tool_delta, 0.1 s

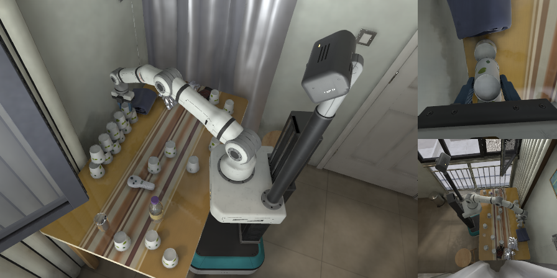R -362 1157 1094, 0 100 0, 96 0 -29, 49. Base. Camera 1297, 7 79 61, 100 -9 0

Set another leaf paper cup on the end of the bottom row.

R500499506500500500523
